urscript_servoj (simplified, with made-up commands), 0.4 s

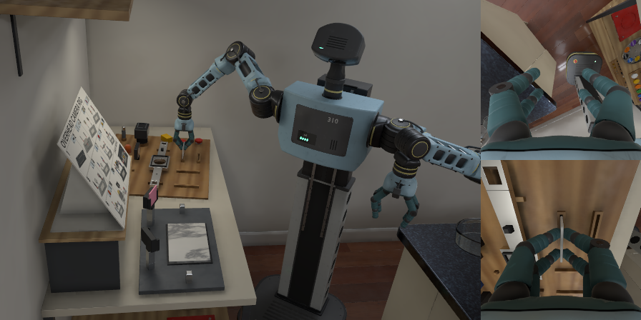R joints 58 141 -119 94 -58 42 -8, -43 -641 76, 0 -1 -100, -50 87 -1, 0, tips 19 -6 131, 19 9 131, -19 8 130, -19 -7 131. L joints 82 78 -61 126 -78 108 -41, 360 300 300, 0 0 -100, 0 -100 0, 60, tips 19 38 131, 19 -38 131, -19 -37 131, -19 38 131. Torso joints 729. Base. Camera 1510 353 978, -81 -37 -46, -46 89 9
right: servoj([1.0079, 2.4563, -2.0791, 1.6425, -1.0082, 0.7388, -0.1396])
right: rq_move(255)
right: set_thumb([0.019, -0.006, 0.131])
right: set_index([0.019, 0.009, 0.131])
right: set_middle([-0.019, 0.008, 0.130])
right: set_ring([-0.019, -0.007, 0.131])
left: servoj([1.4357, 1.3680, -1.0622, 2.1992, -1.3642, 1.8877, -0.7136])
left: rq_move(118)
left: set_thumb([0.019, 0.038, 0.131])
left: set_index([0.019, -0.038, 0.131])
left: set_middle([-0.019, -0.037, 0.131])
left: set_ring([-0.019, 0.038, 0.131])
set_torso([0.729])
set_base([0.000, 0.000, 0.0000])

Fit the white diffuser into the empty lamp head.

right: servoj([0.9630, 2.4827, -1.9674, 1.6499, -0.9980, 0.8267, -0.1160])
right: set_thumb([0.019, 0.006, 0.124])
right: set_index([0.019, -0.012, 0.120])
right: set_middle([-0.019, -0.009, 0.121])
right: set_ring([-0.019, 0.010, 0.121])
left: servoj([1.4364, 1.3664, -1.0620, 2.1979, -1.3642, 1.8888, -0.7131])
left: rq_move(117)
left: set_thumb([0.019, 0.039, 0.131])
left: set_index([0.019, -0.037, 0.131])
left: set_middle([-0.019, -0.038, 0.131])
set_base([0.000, 0.000, 0.0001])
